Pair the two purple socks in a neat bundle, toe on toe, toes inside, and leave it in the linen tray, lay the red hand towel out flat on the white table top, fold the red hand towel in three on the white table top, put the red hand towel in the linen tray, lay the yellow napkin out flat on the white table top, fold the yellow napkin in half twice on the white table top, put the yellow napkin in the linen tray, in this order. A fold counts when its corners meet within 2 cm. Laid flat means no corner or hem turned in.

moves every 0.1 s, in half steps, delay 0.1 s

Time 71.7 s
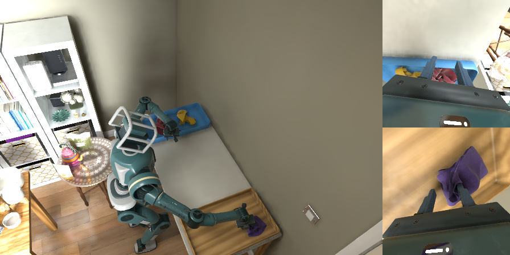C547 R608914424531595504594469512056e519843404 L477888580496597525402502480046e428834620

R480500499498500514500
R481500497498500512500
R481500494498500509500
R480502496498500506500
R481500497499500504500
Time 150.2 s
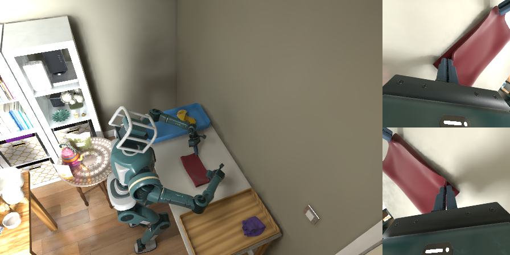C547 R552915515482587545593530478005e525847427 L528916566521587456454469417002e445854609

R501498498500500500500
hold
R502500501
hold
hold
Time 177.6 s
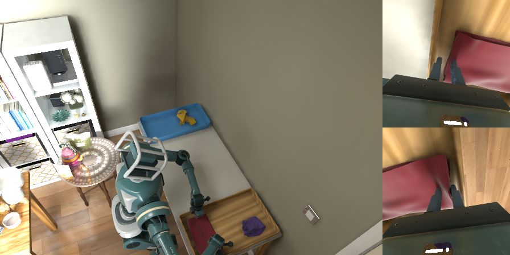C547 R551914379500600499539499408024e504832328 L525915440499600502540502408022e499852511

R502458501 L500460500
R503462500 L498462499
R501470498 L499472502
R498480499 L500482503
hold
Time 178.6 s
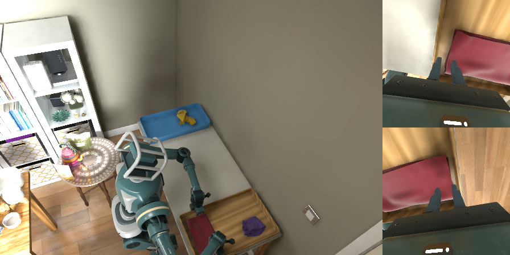C547 R552904380500600499539499408027e502831326 L524905441499600502540502408027e501847512

R532506511500500500484 L482498524500500500503
R540508515 L481498529
R541510516 L479500532500500500506
R540512515 L475500536
R535514511500500500492 L472498536500500500509
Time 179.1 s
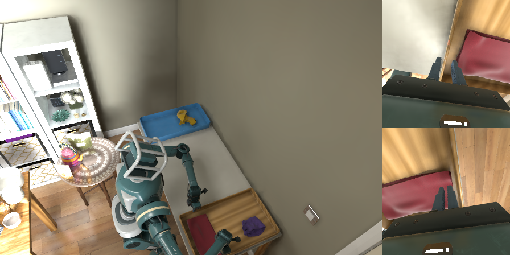C547 R561906383499600499539499408008e509832331 L519905449500600502540502408026e499847520

R526514509 L473498538
R518514507 L473500538502500501503
R510518503 L473500538
R503522500 L473498538500500500503
R500526500 L475498536500500500500
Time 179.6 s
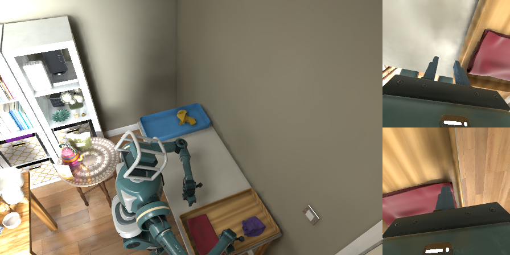C547 R566910385499600499540499408000e515834335 L511905459500600502540502408041e496847531

R500526500 L476500532
R500526500 L478500529
R500524500 L482500527502500501504
R500518500 L485500524
R500512500 L487500518
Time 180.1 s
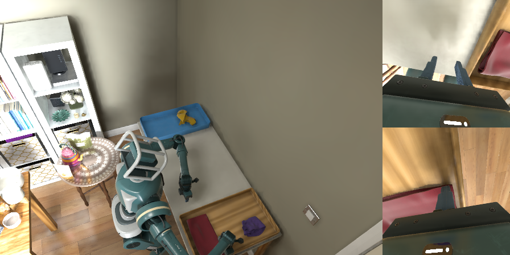C547 R566917385499600499540499408000e516836336 L506905467500600502540502408044e491847540

R498506499 L492500509
hold
R497502497
R497502497
R497502497 L500500500
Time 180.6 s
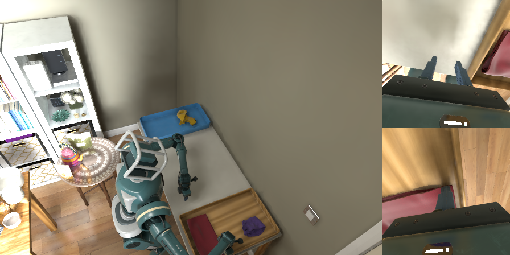C547 R566918385499600499540499408000e516836336 L504905469499600502540502408044e490847542

R497500497
R498494499
R500486500
R500474500
R500466500
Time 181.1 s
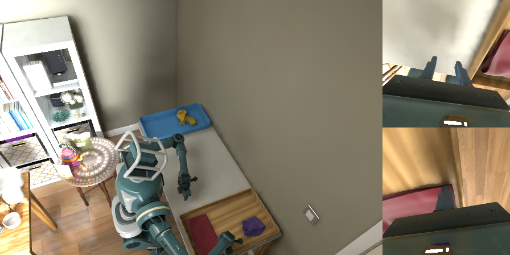C547 R566916384499600499540499408000e515836335 L504905468499600502540502408044e490847542

R502460501
R500462503
R499470502
R500480500
R500490500
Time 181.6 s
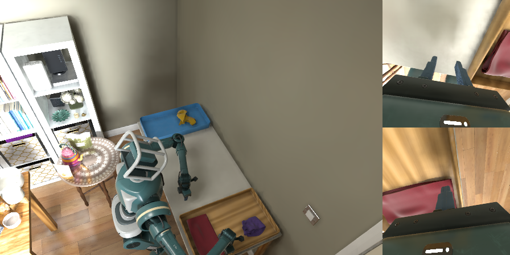C547 R565907385499600499539499408000e514834334 L504905469499600502540502408044e490847542

R500496500
hold
R500500500
hold
R496500505
R491500511499500502500
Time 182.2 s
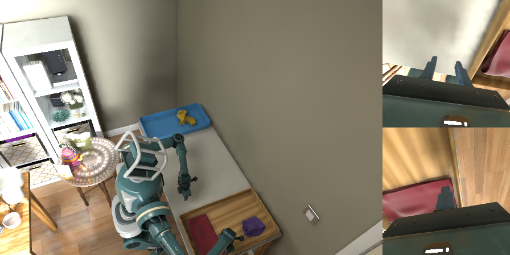C547 R565906385499600499539499408000e513833334 L504905469499600502540502408044e490847542

R485500518498500506500
R478500526496500507500
R470500535495500509500e520500517
R465500541495500512514
R460500547496500515506
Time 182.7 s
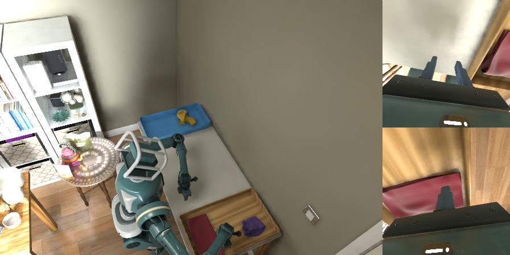C547 R560906391494600496540499408000e516834336 L504904468499600502540502408044e490847542

R456500552496500515504
R454498555493500515500e536502535
R450498560491500516505
R448498561493500518500
R446500561494500519500
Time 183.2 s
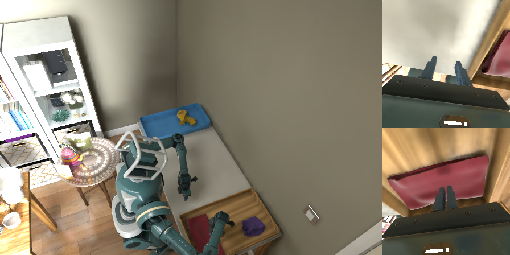C547 R548906406480597490540499408006e525835345 L504905469499600502540502408044e490847542

R444500560493500518500
R444500560492500519503
R445498556492500519500
R449498551493500518500e527508552
R450498547494500516500
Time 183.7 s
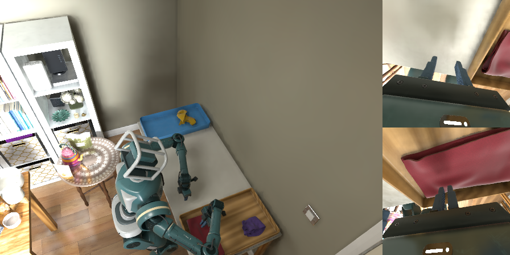C547 R533906421464592484540499408008e534839358 L504905469499600502540502408044e490847542

R455498543494500516500
R460500535496500515500
R467500527495500512500
R473500516497500510500
R477500509497500510500
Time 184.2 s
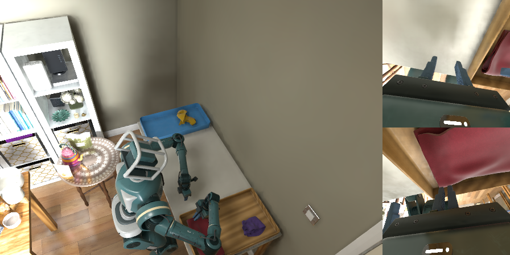C547 R522906431453585479540500408008e539842370 L504905468499600502540502408044e490847542

R483506501496500507500
R487516497498500506500
R488524495499500504500
R491528495
R493524496499500502500
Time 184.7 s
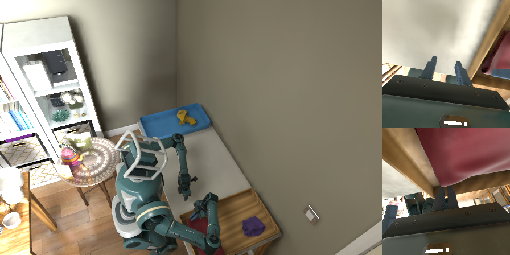C547 R518909431448582477540500408008e539845372 L504905468499600502540502408044e490847542

R494518498
R494516498500500500500
R496516499501500498500
R496514499
R496514499501500498500
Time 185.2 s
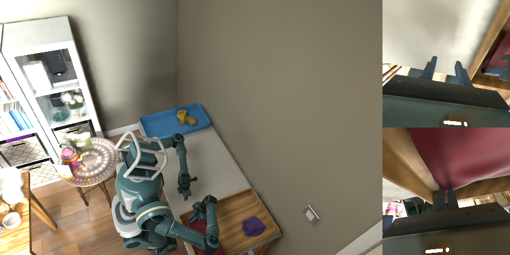C547 R517914430448582477540500408008e538847372 L504905469499600502540502408044e490847542

R496512499501500498500
R497510497500500497500
R498508499501500496500
R498506499
R498506499504500493500
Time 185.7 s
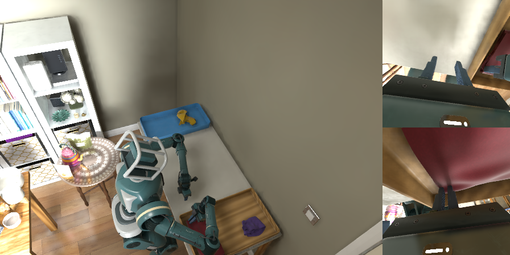C547 R516917430450583478540500408008e538848371 L504905469499600502540502408044e490847542

R498506499506500487500
R498504499508500481500
R500504500509500477500
R500506500512500471500
R498504499513500469500e495486478
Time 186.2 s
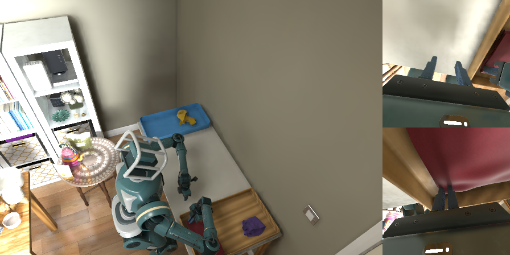C547 R516918430463591483540499408008e537847368 L504905469499600502540502408044e490847542

R500504500515500470500
R500504500512500473500
R500504500508500481500
R498504499506500487500
hold
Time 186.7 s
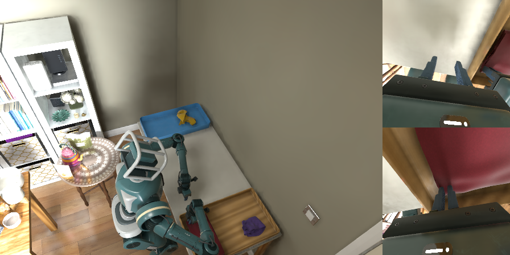C547 R516918430485599493540500408008e536845363 L504905469499600502540502408044e490847542

R498502499
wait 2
R500498500
R503492500499500502500
R506484500497500503500
R508476499499500504500
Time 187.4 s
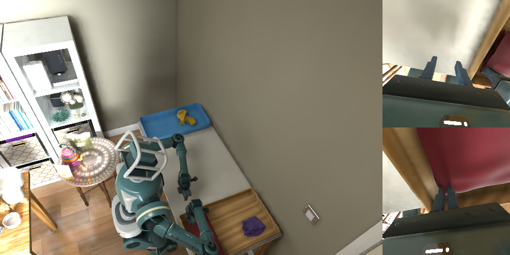C547 R516917430486599494540500408008e535844362 L504905469499600502540502408044e490847542

R510468498498500506500
R510466498498500506500
R511466496498500506500
R511470496496500507500
R511476496496500507500
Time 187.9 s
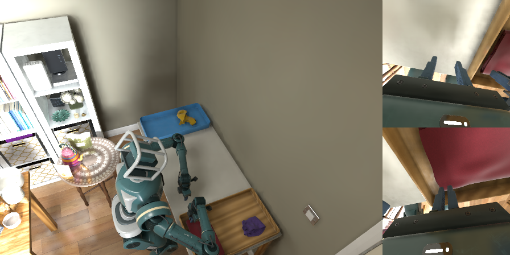C547 R518909429482598492540500408008e535841361 L504905469499600502540502408044e490847542

R510484495498500506500
R505492497
hold
R500500500
hold
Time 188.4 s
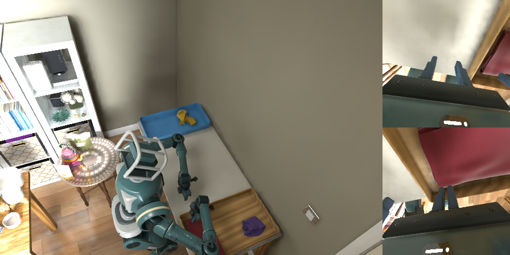C547 R520905428478597490540500408008e536839361 L504905469499600502540502408044e490847542

R501500498499500502500
R505498491499500504500
R510498482498500506500
R516498472496500507500
R520498464495500509500
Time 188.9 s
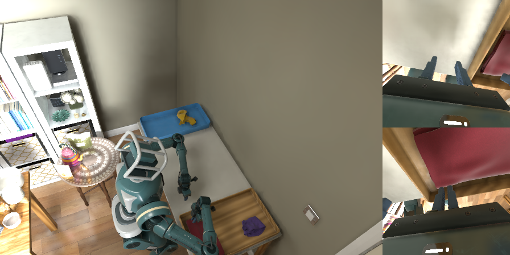C547 R521905426475596489540500408008e535839359 L504905468499600502540502408044e490847542

R521498457495500509500
R519498456496500507500
R518498457496500507500
R518498463496500507500
R513500472498500506500e490490484
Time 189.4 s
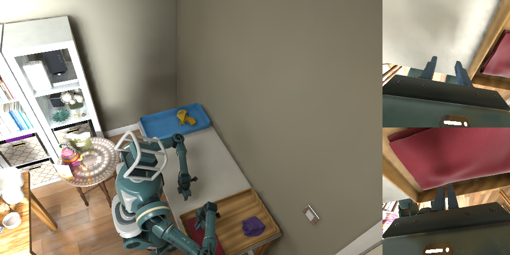C547 R527904415468593486540500408008e530837352 L504905468499600502540502408044e490847542

R508500481
R505500491499500502500
R501500496
hold
hold
R504500495
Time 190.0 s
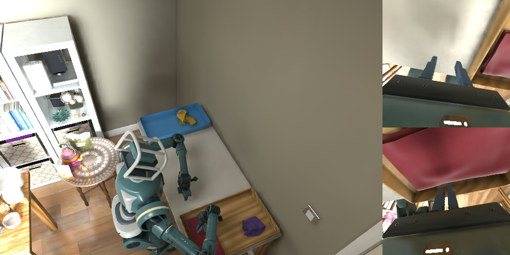C547 R528904411465592485540500408008e529836349 L504905469499600502540502408044e490847542

R506500490
R511500478499500502500
R517500467499500504500
R521500457498500506500
R523500451498500506500
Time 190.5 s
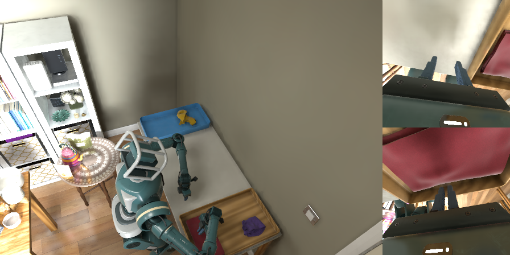C547 R530904407464592484540500408008e527836347 L504905469499600502540502408044e490847542

R525500448496500507500
R528500445496500507503
R528500442496500507503
R528500442496500507496
R527500447496500507500
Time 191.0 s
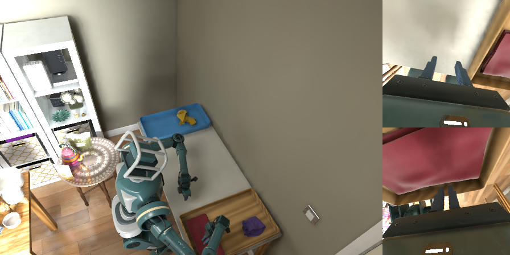C547 R537904393458589482540500408011e522835341 L504905469499600502540502408044e490847542

R525500448496500507500
R522500456496500507500
R518500463495500506500
R513500472496500505500
R508502481498500506500
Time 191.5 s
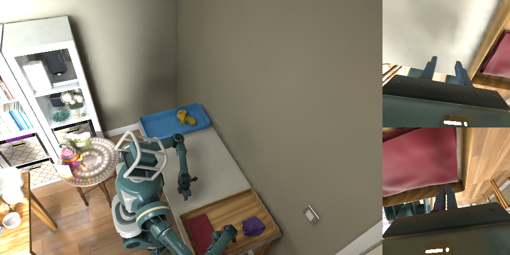C547 R543904380452585479540500408005e520835339 L504905469499600502540502408044e490847542

R501510490498500506500
R494518495498500506500
R490526497
R488530495497500503500
R490526497
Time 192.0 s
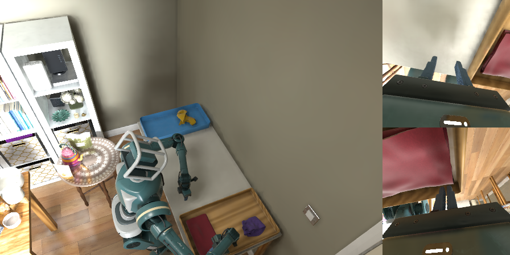C547 R543908377448582478539500408005e521836340 L504905469499600502540502408044e490847542

R494520498
R496516499
R496516499501500498500
R496516499
R496514499501500498500
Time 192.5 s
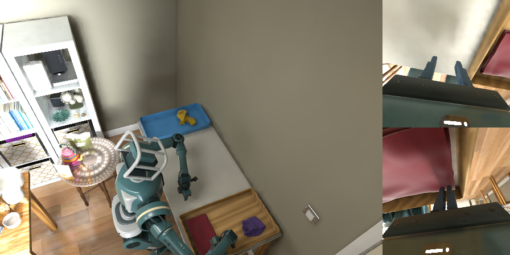C547 R541913377447582477540500408005e521838341 L504905469499600502540502408044e490847542

R496512499
R497512497501500496500e498496499
R498510499501500496497
R498508499501500496500
R497506500504500493505
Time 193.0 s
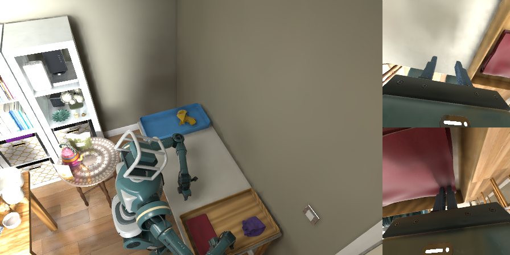C547 R541917376449583478540500408002e521837340 L504904469499600502540502408044e490846542

R497504500505500488500
R498504499508500481500
R498504499511500475500
R498504499513500472500
R498504499512500471500
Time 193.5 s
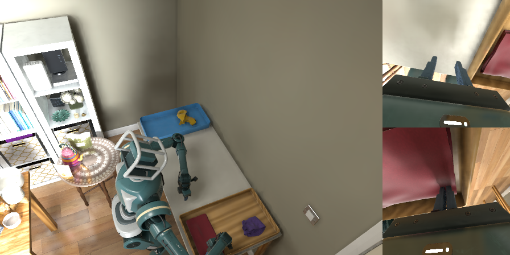C547 R540917376461591483540500408004e515836335 L504905469499600502540502408044e490847542

R498504499512500471500
R501504498512500473500
R501504498510500479500
R500502500506500487500
R500502500
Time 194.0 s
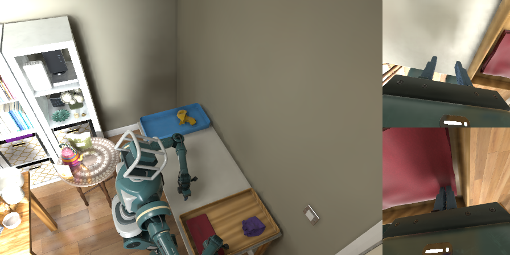C547 R540918376484598493540500408004e504832328 L504905469499600502540502408044e490847542

hold
hold
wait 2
R502492501e493508496
R503480503
R505466507
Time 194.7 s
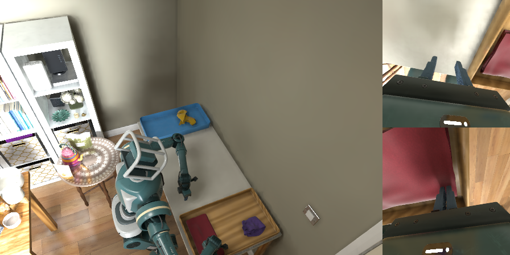C547 R540917376487599494540500408004e503832327 L504905469499600502540502408044e490847542

R508456509501500498500
R506454518500500497500
R505454528500500497500
R506448542502500494500
R504444551504500493500
